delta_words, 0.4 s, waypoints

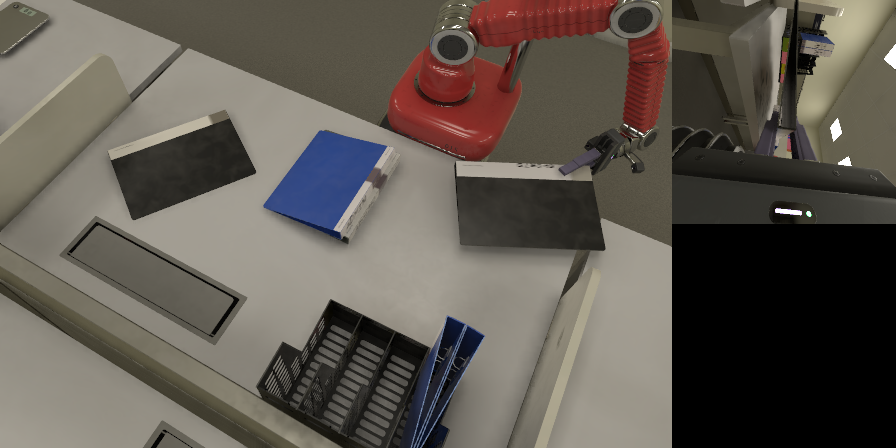R 598 1111 826, -87 1 -50, -2 -100 0, 21. Camera 1171, 0 86 52, 100 0 0

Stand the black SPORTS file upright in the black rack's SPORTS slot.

R left 102 up 105 near 55 tipaway 6 cw 15 tipright 13 close 21
